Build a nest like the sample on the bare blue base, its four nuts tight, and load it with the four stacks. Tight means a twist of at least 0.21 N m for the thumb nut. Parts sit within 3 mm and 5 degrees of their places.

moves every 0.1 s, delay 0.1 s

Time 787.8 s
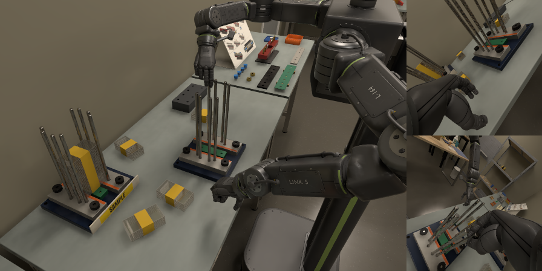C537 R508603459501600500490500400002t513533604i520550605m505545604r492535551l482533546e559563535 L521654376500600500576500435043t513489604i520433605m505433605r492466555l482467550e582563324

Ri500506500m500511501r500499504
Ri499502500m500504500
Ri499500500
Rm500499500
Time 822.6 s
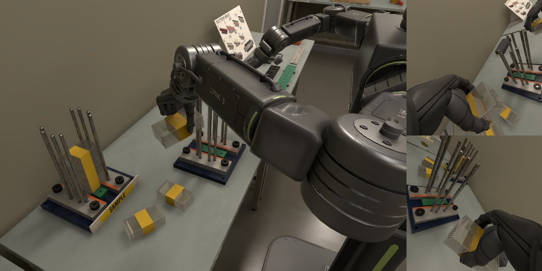C537 R543622488500600501400500493049t512507605i520570605m505570605r491536547l482535543e631570528 L491589382503600502561500421049t512496605i520434605m505433605r491464547l482465543e542546298

hold
Rt503532493i499484498m500484496 Lt503468495i499517497m500513496
Rt504536491i498482497m500482495 Lt503464492i499519496m500515495
Rt504537490i498481497m500480494 Lt504463492i499521496m499517495
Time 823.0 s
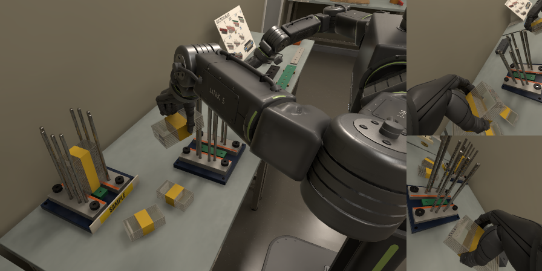C537 R543622488500600501400500493049t512508605i520569605m505570605r491536547l482535543e631570528 L491589382503600502561500421049t512495605i520434605m505434605r491464547l482465543e542546298

Rm499480494
Ri499480497 Lm499517495
hold
hold
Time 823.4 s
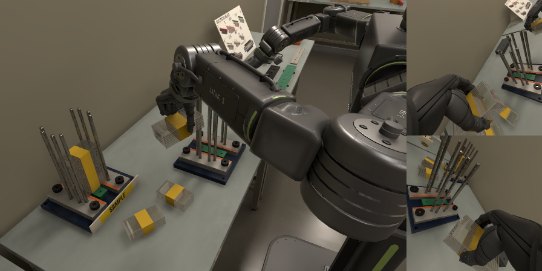C537 R543622488500600501400500493049t513508605i520570605m505569605r491536547l482535543e631570528 L491589382503600502561500421048t513495605i521434606m505434605r491464547l482465543e542546298

hold
hold
hold
hold
Lt502463491i498521495
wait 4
Rt502537490
hold
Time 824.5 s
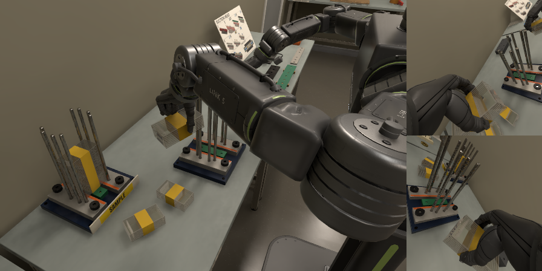C537 R543622488500600501400500493049t513508605i520570606m505569605r491536547l482535543e631570528 L491589382503600502561500421048t513495604i521434606m505434605r491464547l482465543e542546298

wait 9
L503499503499499500500
L505499507499498500500
L509498515499496501500e492496508
L512497522499495502500e488495512
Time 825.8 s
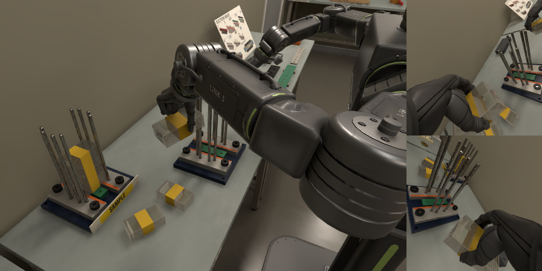C537 R543622487500600501400500493049t513508605i520569606m505569605r491536547l482535543e631570528 L492589383504600502562499421048t513495604i521434606m505434605r491464547l482465543e542545298

L515496531499493502500e483491518
Rt501537490 L517496536498492502500e481482526
L519496541498490502500
L521496543498490502500
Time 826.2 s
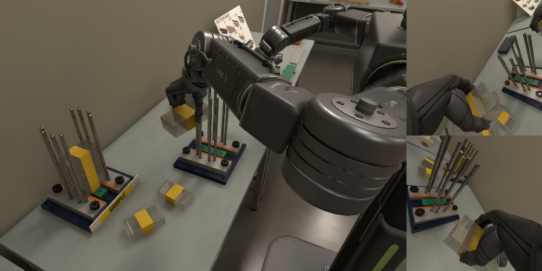C537 R543622487500600501400500493049t513508605i520569606m505570605r491536547l482535543e631570528 L496588392501600500568499426048t513495604i521434606m505434605r491464547l482465543e537542304

L521495544498490503500
L521495544498490503500
L519496544499490502500e484471553
L517496545500490502500
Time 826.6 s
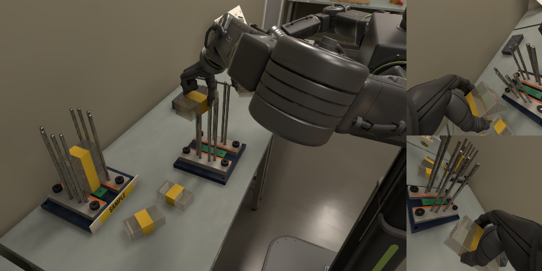C537 R543622488500600501400500493048t511508605i520569606m505570605r491536547l482535543e631570528 L502587407499600497576499435048t513495604i521434606m505434605r491464547l482465543e530533318

L515498546500490502500
L514500546500490501500
L513501547501490501500
Rt504537490 L513502546501490501500e499485560
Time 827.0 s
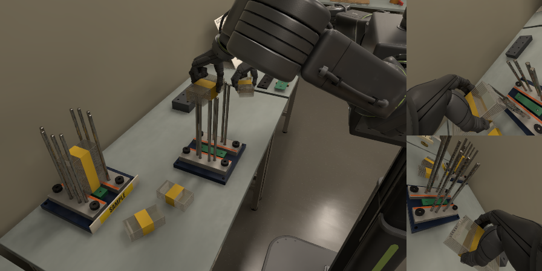C537 R543622488500600501400500493048t511508605i520569606m505570605r491536547l482535543e631570528 L507587423497600495583500445048t513495604i521434606m505434605r491464547l482465543e525524338

L512503542501491501500e503487556
L511504537501492501500e505491550
L509506530501494501500
L507507524501496501500
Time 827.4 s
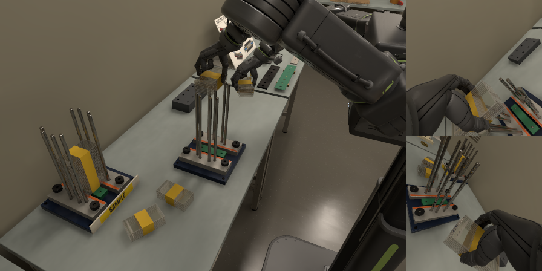C537 R543622488500600501400500493048t512508605i520569606m505570605r491536547l482535543e631570528 L511588439497600495589500455048t513495604i521434606m505434605r491464547l482465543e525520357

L504508515
L502508509
L501506504
L501505501
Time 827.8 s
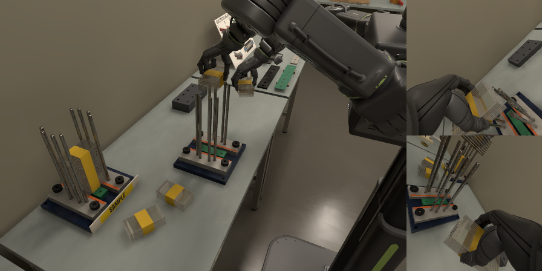C537 R543622488500600500400500493048t512508605i520569606m505570605r491536547l482535543e631570528 L512591446497600496591501458048t513495604i521434606m505434605r491464547l482465543e526521366

hold
L501501499
hold
L501499499500499500500
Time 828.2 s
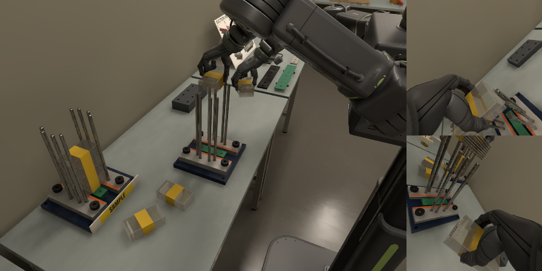C537 R543622488500600500400500493048t512508605i520569606m505570605r491536547l482535543e631570528 L512592447497600496591501458048t513495604i521434606m505434605r491464547l482465543e525522367

hold
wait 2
Li497522495m500516495
hold
Rt505537490 L500499497
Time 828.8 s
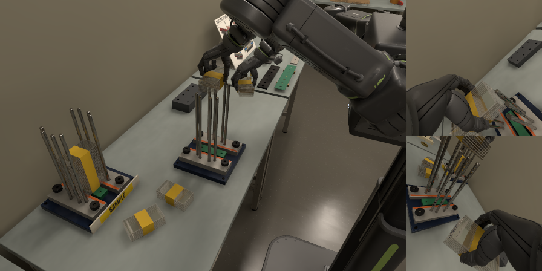C537 R543622488500600500400500493048t512508605i520569606m505570605r491536547l482535543e631570528 L512592447497600496591501459048t513495604i520434606m505434605r491464547l482465543e525522367

hold
hold
hold
hold
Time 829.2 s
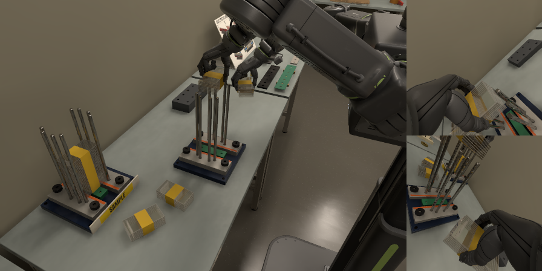C537 R543622488500600500400500493049t514508605i520569606m505569605r491536547l482535543e631570528 L512592446497600496591501459048t513495604i520434606m505434605r491464547l482465543e525522367

L501500498
L501500497
L501501496
Rt502537490 L500501496
L500503496
L501504497
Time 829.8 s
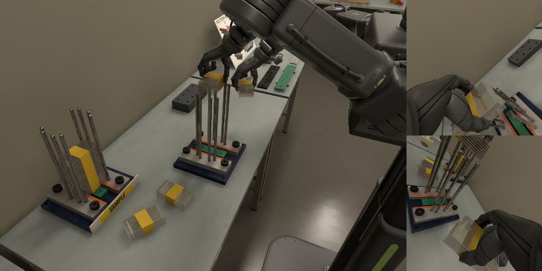C537 R543622488500600500400500493049t514508605i520569606m505569605r491536547l482535543e631570528 L512593446497600496591501459048t513495604i520434606m505434605r491464547l482465543e525522367

L501505498
L502506498
L502507498
L502507498
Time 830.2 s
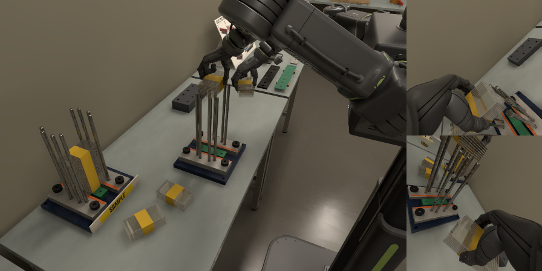C537 R543622488500600500400500493049t514508605i520569606m505569605r491536547l482535543e631570528 L512595445497600496591501459048t513495604i520434606m505434605r491464547l482465543e525523367

L501507498
Rt501537490 L500506497
Rt502538489i498480496m500480495 L500505497t503461490i498522494m500518495
Rt503538487i498479495m500478494 L500503498t503461489i498524494m500519495
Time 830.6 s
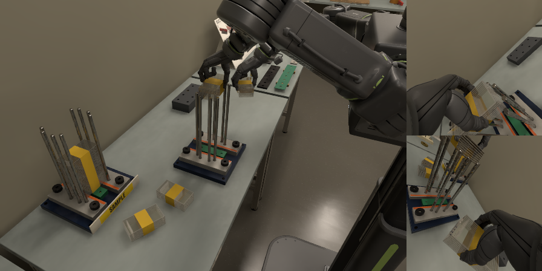C537 R543622488500600500400500493044t513511605i520568606m505567605r491536547l482535543e631570528 L513597445497600496591501459044t513492604i520436606m505435604r491464547l482465543e524524367

hold
L501500499i498522494m499519494
hold
hold
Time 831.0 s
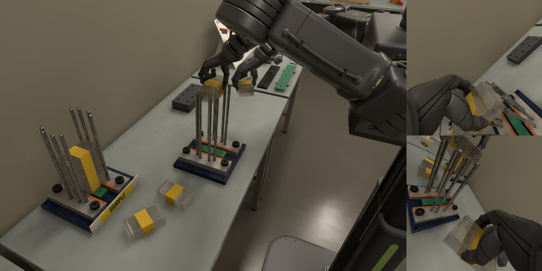C537 R543622488500600500400500493042t512511604i519566605m506567606r491536547l482535543e631570528 L512598445497600496591501459043t512492604i520437606m506436606r491464546l482465543e524525367

hold
hold
hold
Rt504532491i499484497m498481494 Lt504466492i499519495m499516494
Rt504528493i499486498m498483495 Lt504470494i499517496m499515495
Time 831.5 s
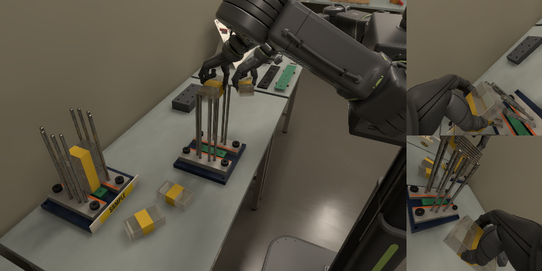C537 R543622488500600500400500493042t512511604i519566605m506567606r491536547l482535543e631570528 L512598445497600496591501459043t512492604i519437606m505436606r491464546l482465543e524525367

Rt504526494i500487498m499484495 Lt504473495i499515496m499513495
Rt503523495i500488498m500485496 Lt504475496i499514497m500512496
Rt501522496i500489498m500486496 Lt503477497m500511497
Rt501521496m499487496 Lt502478497i499513497m500510497
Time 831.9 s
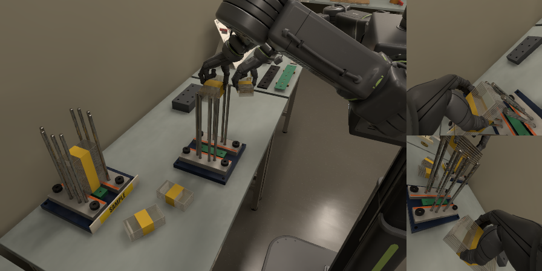C537 R543622488500600500400500493043t515511604i520566605m505567606r491536547l482535543e631570528 L512598445497600496591501459043t513492604i520437606m505436605r491464546l482465543e524525367

Rt500520497i499490499 Li499512497
Ri499491499m499489497 Lt501479497m499509497
Rt500520497 Li499511498
Rt501520497i500492499
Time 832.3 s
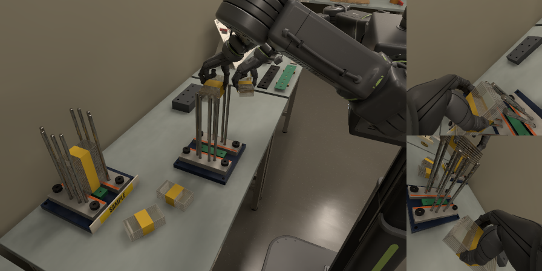C537 R543622488500600500400500493043t514510605i519566605m505566606r491536547l482535543e631570528 L512598445497600496591501459043t513493604i520438606m506436605r491464546l482465543e524525367

hold
Rt501519497 Lt502480498
hold
R500499498
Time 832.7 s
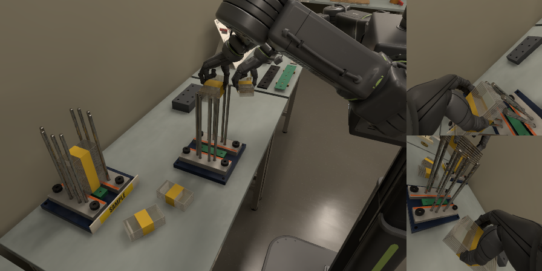C537 R543622488500600500400500493043t514510605i520566605m505566606r491536547l482535543e631570528 L512598445497600496591501459044t513493604i520437606m505436605r491464546l482465543e524525367

R499499497
hold
hold
R501499498
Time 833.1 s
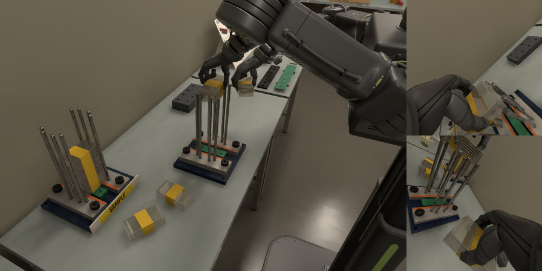C537 R543622487500600500400500493043t514510605i520566605m505566606r491536547l482535543e631570528 L512598445497600496591501459043t514493604i520438606m505437605r491464546l482465543e524525367

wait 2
L500500498
L500501499
L500502499500501501500
L500502500499501501500t500480498e501499505
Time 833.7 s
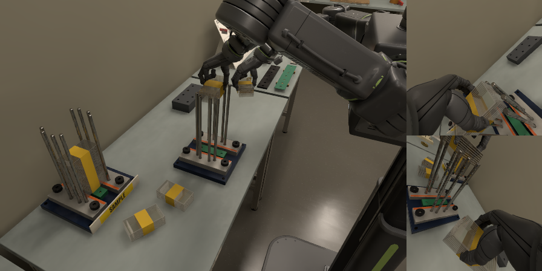C537 R543622487500600500400500493043t514510605i520566605m505566606r491536547l482535543e631570528 L512599445497600496591501459044t514493604i520438606m505437605r491464546l482465543e524525367

L500503500499501501500e501499506
L500505500499501501500
L500508500
L501511500
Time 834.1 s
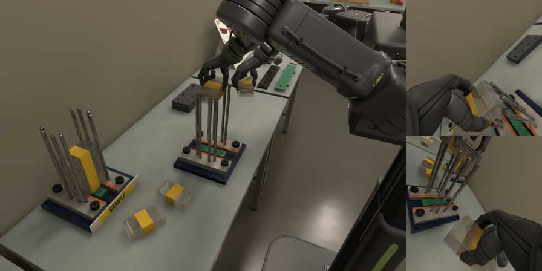C537 R543622487500600500400500493043t514510605i520566605m505566606r491536547l482535543e631570528 L512600446495600495590502457044t513493604i520438606m505437605r491464546l482465543e524525369

L501513499
L501515498
L500515498500500501500
Rt500519497m500489497 L500515498
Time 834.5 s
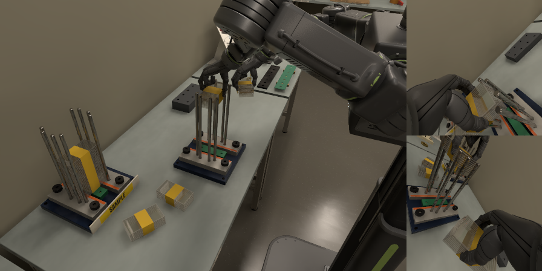C537 R543622487500600500400500493043t514510605i520566605m505566606r491536547l482535543e631570528 L512605446495600494590502457044t513493604i520438606m505437605r491464546l482465543e523527371

L500515498
L500515498
L501515498
L501513498e499507504
